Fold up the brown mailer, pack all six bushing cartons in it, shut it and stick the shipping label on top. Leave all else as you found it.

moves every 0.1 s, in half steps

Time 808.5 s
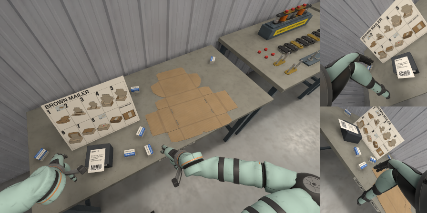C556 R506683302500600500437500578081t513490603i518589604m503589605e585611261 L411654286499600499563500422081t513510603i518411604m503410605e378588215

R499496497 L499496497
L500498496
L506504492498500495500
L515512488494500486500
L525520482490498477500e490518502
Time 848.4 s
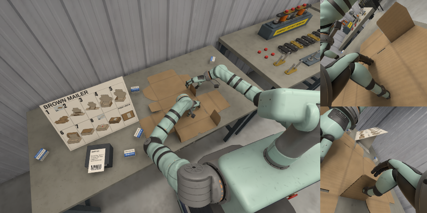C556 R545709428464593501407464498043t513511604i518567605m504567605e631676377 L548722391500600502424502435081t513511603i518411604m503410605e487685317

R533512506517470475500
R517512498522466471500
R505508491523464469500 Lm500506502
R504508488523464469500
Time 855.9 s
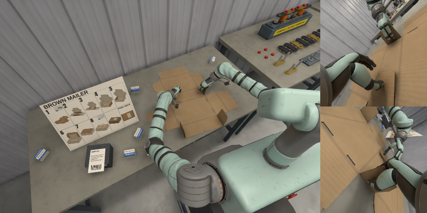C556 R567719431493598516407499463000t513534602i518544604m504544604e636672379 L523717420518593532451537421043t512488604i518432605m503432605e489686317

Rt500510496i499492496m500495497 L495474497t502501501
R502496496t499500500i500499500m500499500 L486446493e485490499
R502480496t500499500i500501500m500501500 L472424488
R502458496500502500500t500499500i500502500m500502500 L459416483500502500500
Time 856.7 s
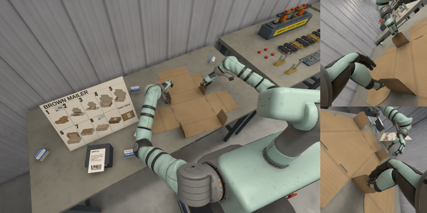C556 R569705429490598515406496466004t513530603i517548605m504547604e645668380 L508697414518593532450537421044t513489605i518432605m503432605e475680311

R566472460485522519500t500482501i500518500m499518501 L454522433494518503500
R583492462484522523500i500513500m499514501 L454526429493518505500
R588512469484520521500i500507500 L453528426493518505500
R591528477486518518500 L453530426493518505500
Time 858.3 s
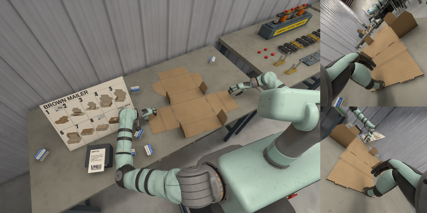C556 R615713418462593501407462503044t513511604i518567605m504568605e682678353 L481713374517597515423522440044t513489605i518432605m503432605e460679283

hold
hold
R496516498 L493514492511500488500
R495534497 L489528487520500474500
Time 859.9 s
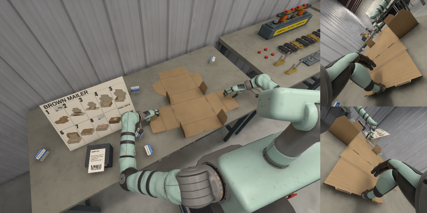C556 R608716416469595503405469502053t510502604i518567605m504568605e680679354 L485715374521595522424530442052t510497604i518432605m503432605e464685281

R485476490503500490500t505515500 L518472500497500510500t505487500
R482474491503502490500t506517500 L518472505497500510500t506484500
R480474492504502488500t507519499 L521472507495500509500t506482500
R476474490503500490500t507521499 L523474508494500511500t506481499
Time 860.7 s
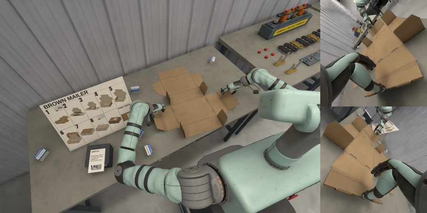C556 R601706413489599510401489500053t509502604i518567605m504568605e681670361 L493705377502599516420511441052t510497604i518432605m503432605e460677287

R465492489502500492500t511530496 L535494511495500509500t509473497
R465494489501500494500t511530496 L534496513496500507500t510472497
R475490492501502498500t511530495 L521488511t510472496
R487482495t511527495 L509478505501500498500t509474496
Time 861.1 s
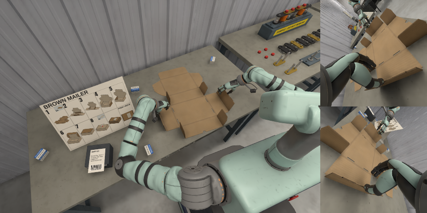C556 R596702412495599512400495501030t516525602i518567605m504568605e678667365 L497702378496599513420505441033t517478603i518432605m503432605e460674293

R495468497498500504500 L501466503
R499452497t498493503 L500450500t498507502
R502464492t493481505 L501462494t494517503
Rt492479504 Lt494519503
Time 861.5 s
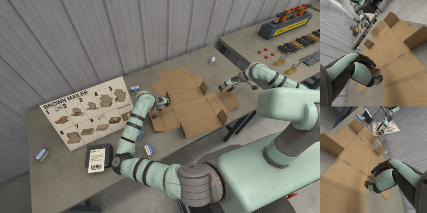C556 R595696412494599512400494500033t517522604i518567605m504568605e679663366 L498694379497599514420506441035t516479604i518432605m503432605e458670293

hold
Rt497493500
Lt499503500
hold
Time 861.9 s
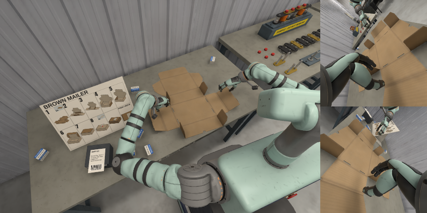C556 R595696412493599511400493500043t513512604i518567605m504568605e679663366 L497695379497599513420506441043t513488604i518432605m503432605e458670293

hold
hold
L499498497
hold
hold
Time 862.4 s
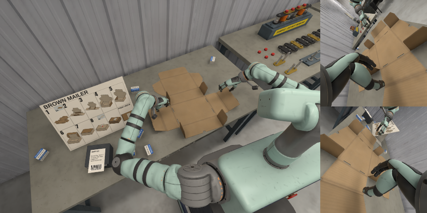C556 R595696412493599511400493500043t513512604i518567605m504568605e679663366 L497695379497599514420506441044t513489604i518432605m503432605e458670293

hold
R496498478506494501500t500506500i500495500m500495500 L528504508498502499500t499506500i500495500m500495500
R492498455512490499500 L559514517496504500500t499511500i500489500m500489500
R492500446514488498500i500495500m500495500 L578520518494506499500t500516500i500484500m500484500
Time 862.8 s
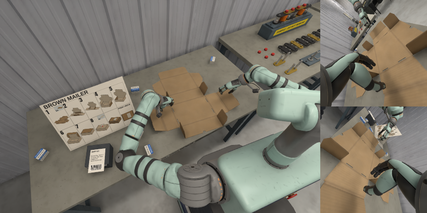C556 R594696406493598517400494495035t513516604i518563605m504564605e681663364 L506697381498599511419505442057t512495604i518425605m503426605e460671297

R493502440515486501500t500504500i500495500m500495500 L589524519494508499500t500518499i500483499m500482500e544524554
R490504432516484499500t500503500i500495500m500495500 L598524524494508499500e554524562
R486504427516482499500t500501500i500498500m500499500 L604522529494508499500e558518566
R484504426518482500500t501512498i500492498m500496499 L603522527494508499500e562514564
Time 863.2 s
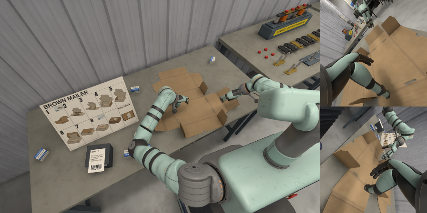C556 R591697391490595529402495482028t513519604i517559605m504560605e685665360 L528703387499600505415502447081t513511603i518411604m503411605e471675311

R482506430518482500500t500501500i500498500m500499500 L601526523494508499500e565516556
R485514438514484498500t501509498i500493498m500496499 L592538523496508500500
R486524448512486499500t500496501i500503501m500500501 L579552521496506500500
R491530461509490500500 L553558514498504499500
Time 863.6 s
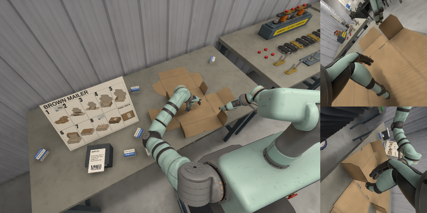C556 R588702379487591538404498471020t513524604i517555605m504557605e685670356 L547714393499600500412499452081t513511603i518411604m503410605e486679322

R495532470507494499500t499495501 L527558505
R497530480m500501500 L510550498501502498500
R498528490e496526482 L501538498
R499516497 L498520499
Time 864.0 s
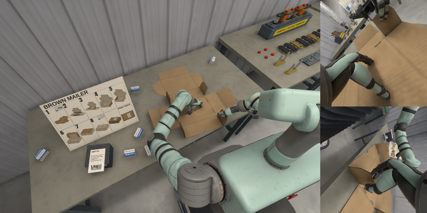C556 R588708376486590540405499469025t513520604i518558605m504558605e685676352 L550722393501600502412502453081t513511603i518411604m503410604e491683321

hold
hold
Lt501499500m501500502
hold
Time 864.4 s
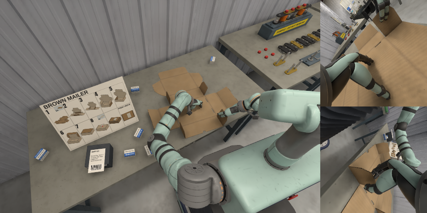C556 R588709376486591540405499469025t513520604i518558605m504559605e685677351 L550722393502600502412502453081t513512603i518411604m504411604e491684321

R500498500
Rt500505500i500495500m500495500 Lt500498501m500499502
hold
R502496501i500494500m500495500 Lm500499502
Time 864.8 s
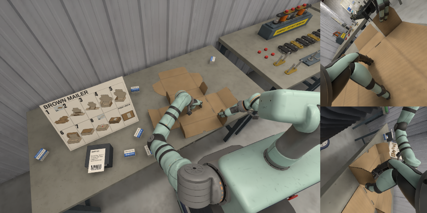C556 R588709376486591540405499469018t513524604i518554605m504555605e685677351 L550722393502600502412503453081t513511603i518411604m504411605e491684321

Rt500504500i500494500m500495500 Lm500499502
Rt500503500i500494500m500495500
Rt500503500i500494500m500495500 Lm499499502
Rt500504500i500494500m500494500 Lt500498500
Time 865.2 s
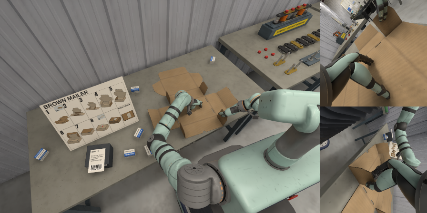C556 R588708376486591540405499469008t513527604i518548606m504549606e685677351 L550722393502600503412503453081t513511603i518411604m504411605e491684321

Rt500504500i500494500m500494500 Lt500498501
Rt500504500i500495499m500494499
Rt500504500i500496499
Rt500503499i500496498m500499499 Lt500497501
Rt501511496i499492497m500497498
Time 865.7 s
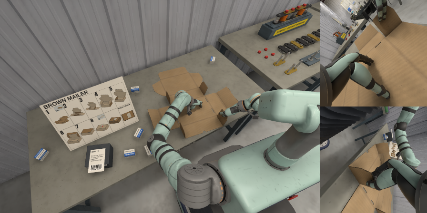C556 R588708376486591540405499469001t513530605i518544606m504543605e685677351 L549722393502600503412503453081t513511603i518411604m504411605e491684321

Rt502518492i499487494m500495497
Rt502520491i498485494m500494497 Lm499498501
R503496499i498485493
Rt501520491
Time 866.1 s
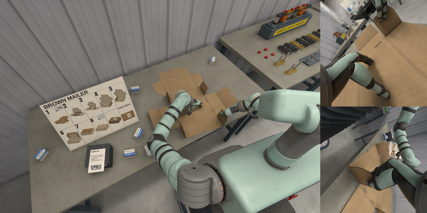C556 R588708376486591540405499469000t514532604i520542606m503542604e685677351 L549722393502600503412503453081t513511603i518411604m504411605e491684321

R500500500498498499500i496485493
R497502505496498500500 Lt500498500
R496504512492500498500
R496502516488500496500 Lt501498500
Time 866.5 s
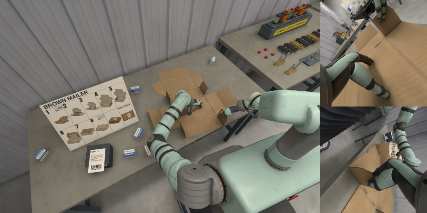C556 R587709376486592537405499468000t513532604i517542605m503542604e684676353 L549722393502600503412503453081t512510603i518411604m503410605e491684321

R495500522483500493500
R490500528474500489500 Lt501497500
R486500536468500488500
R486502540465500489500 Lt501497500m501499501
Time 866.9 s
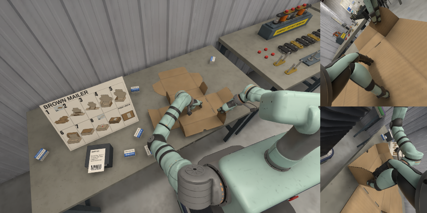C556 R586707380493598520405499468000t513532604i518542605m503542604e679671362 L549722393502600503412503453081t512509603i518411604m502410605e491684321

R486506540465500489500 Lt502495501
R484510539466500487500
R485512537472500490500
R487516534483500493500 Lt501496501m501500501
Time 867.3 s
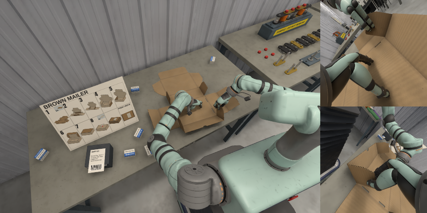C556 R582707387501600495405500468000t513532604i518542605m503542604e669668371 L549722393502600503412503453081t513509603i518411604m503409605e491684321

R489520530492500498500
R492522529
R492524528
R492526525
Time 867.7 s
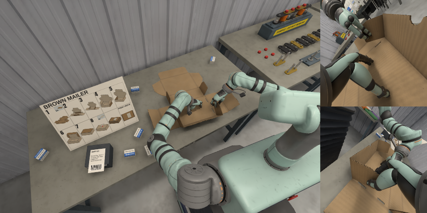C556 R580711393502600491405499468000t513532604i518542605m503542605e664670373 L549722393502600502412502453081t514509603i518411604m504410605e491684321

R495526522 Lt500496501m500500501
R498528521 Lm500501501
R499524515
R501514507 Lt499496501
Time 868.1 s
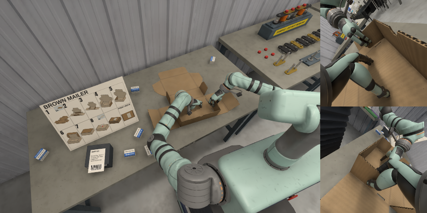C556 R579715397502600491405499468000t513532604i518542605m503542605e661672373 L549722393501600502412502453081t514509603i518411604m504410605e491684321

R501506503
Lm500501502
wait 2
Rt500512496i499491496m501496498
R501504503t500502500i500498500m500499500
Rt500499500i500501500m500501500 Lt499496501
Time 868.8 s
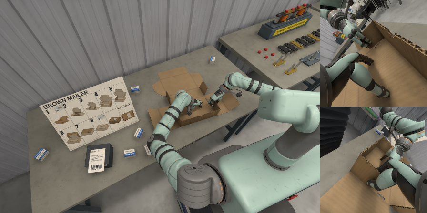C556 R579716397502600492405499468000t513531604i518542605m503543605e660672373 L549722393502600502412503453081t514509603i518411604m504410605e491684321

R501502503t500499500i500502500m500502500
Rt500499499i500502500m500503500
Rt500498500i500503500m500503500
Rt500492500i500511500m500509500 Lt498496500
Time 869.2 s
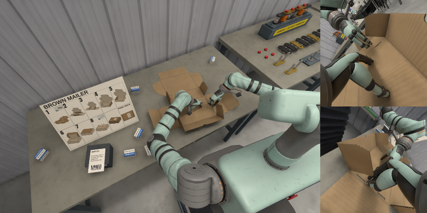C556 R579716398502600492405499468003t513530604i518545605m503545605e660672373 L549722393502600502412503453081t514509603i518411604m504410605e491684321

Rt499489501i500514500m500513500 Lm499501501
Rt499491501
Rt500496501 Lt498497500
Rt500499500
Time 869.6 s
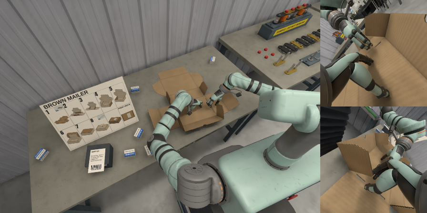C556 R579716398502600492405499468025t513520605i518558605m503557605e660672373 L549722393501600502412502453081t513508603i518411604m503410605e491684321

hold
R499490502
R498464508
R497442519 Lm500501502
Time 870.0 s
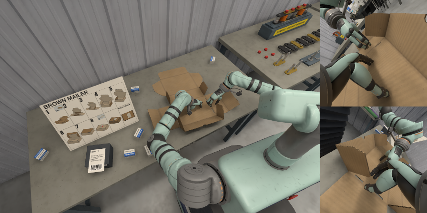C556 R578713398502600492405499468026t513520605i518559606m503558605e660670374 L549722393501600502412502453081t513508602i518411604m503410605e491684321

R491428531500500500500
R485434551503500499500
R477458574506502501500
R474478590507502504500 Lt499498500
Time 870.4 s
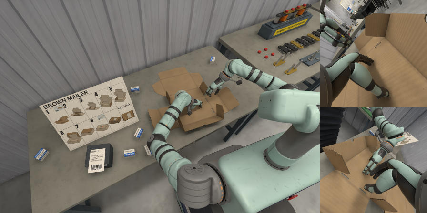C556 R575700410502600494405500469026t513520605i518559606m503558605e654662380 L549722393502600502412503453081t513508603i518411604m503410605e491684321

R473490596507500504500
R476502589508500502500
R485524569508500502500
R491538543506500501500 Lt500498501
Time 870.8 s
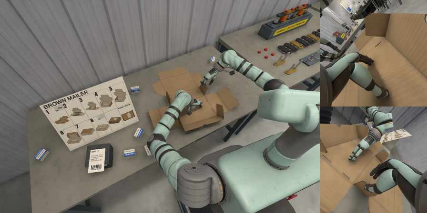C556 R570701428499600498405499468026t513520605i518559606m503558605e637660384 L549722393502600502412503453081t513508602i518411604m504410605e491684321

R494542520
R498534504
R503518499
Lm499501501
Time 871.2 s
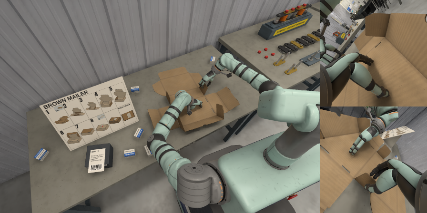C556 R569708431499600499405499468026t513520605i518559606m503558605e634662383 L550722393502600502412503453081t513508603i518411604m504411606e491684321

R500500500
hold
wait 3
R499500502
Lm500500501
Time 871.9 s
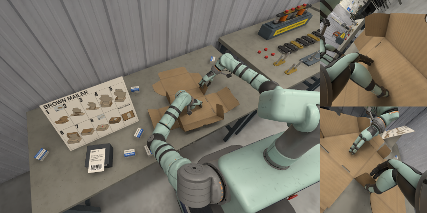C556 R569708431499600500405499468026t513520605i518559606m503558605e633662383 L550722393501600502412502453081t513508603i518411604m503411605e491684321

Lt501498500
hold
Rt500502500i500498500
Rt500506500i500494500m500496501
hold
Rt500505500i500494500m500495500
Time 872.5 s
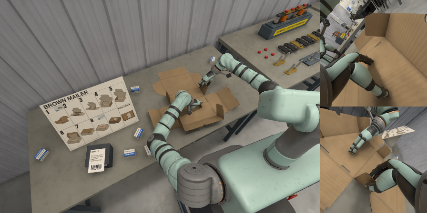C556 R569708431500600500405499468018t513524605i518554606m503556606e633662383 L549722393501600502412502453081t513508603i518411604m504410605e491684321

Rt500505500i500494500m500494500
Rt500504500i500494500m500494500
Rt500505500i500494500m500495500
Rt500505500i500493500m500494500
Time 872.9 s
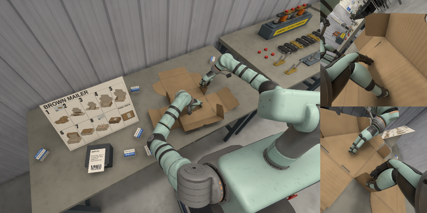C556 R569708431500600500405499468007t513529605i518548606m503549606e633662383 L549722393501600502412502453081t513508603i518411604m504410605e491684321

Rt500505500i500494500m500494500
Rt500505500m500494500
Rt500503499i500496499m501499499
Rt501515494i499489496m501497497
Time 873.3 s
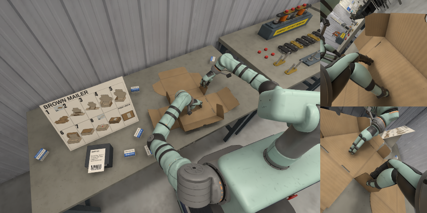C556 R569708431500600500405499468000t513531605i518544606m503544606e633662383 L549722393501600502412502453081t513508603i518411604m504410605e491684321

Rt503525488i498483492m501494495 Lm499501501
Rt504529484i497480489m500491495
Rt504527485m500492496 Lm499501502
Rt504528485i497479489m501491496
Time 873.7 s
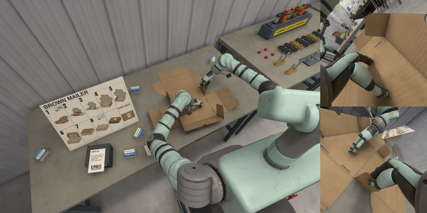C556 R569708431499600500405499469000t513534604i518543606m502544604e633662383 L549722393501600502412502453081t513508603i518411604m503410605e491684321

R502498501 Lt501498500
hold
hold
R502500501
hold
